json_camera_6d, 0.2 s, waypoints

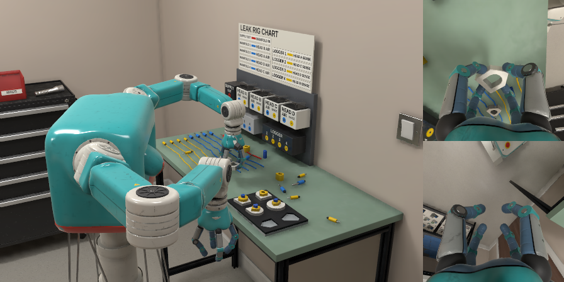R 11 273 1141, 2 94 34, 98 -9 18, 41, tips 0 -28 123, 28 0 123, 0 27 123, -27 0 123. L 80 89 1717, 1 94 35, -61 28 -74, 45, tips 0 29 122, 24 0 122, 0 -29 123, -27 0 123. Base. Camera 752, -2 -94 -35
{"right": {"position": [0.011, 0.273, 1.141], "rotation": [-0.201, -0.334, 0.921, 0.979, -0.088, 0.182], "gripper": 0.041, "thumb": [0.000, -0.028, 0.123], "index": [0.028, 0.000, 0.123], "middle": [0.000, 0.027, 0.123], "ring": [-0.027, 0.000, 0.123]}, "left": {"position": [0.080, 0.089, 1.717], "rotation": [0.789, 0.204, -0.580, -0.614, 0.283, -0.737], "gripper": 0.045, "thumb": [0.000, 0.029, 0.122], "index": [0.024, 0.000, 0.122], "middle": [0.000, -0.029, 0.123], "ring": [-0.027, 0.000, 0.123]}, "base": [0.000, 0.000, 0.000]}

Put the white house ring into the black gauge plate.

{"right": {"position": [0.011, 0.273, 1.141], "rotation": [-0.201, -0.334, 0.921, 0.979, -0.087, 0.182], "gripper": 0.041, "thumb": [0.000, -0.028, 0.123], "index": [0.028, 0.000, 0.124], "middle": [0.000, 0.027, 0.123], "ring": [-0.027, 0.000, 0.123]}, "left": {"position": [0.109, 0.107, 1.667], "rotation": [0.738, 0.220, -0.638, -0.674, 0.272, -0.686], "gripper": 0.030, "thumb": [0.000, 0.016, 0.117], "index": [0.004, 0.000, 0.112], "middle": [0.000, -0.006, 0.113], "ring": [-0.003, 0.000, 0.112]}, "base": [0.000, 0.000, 0.000]}
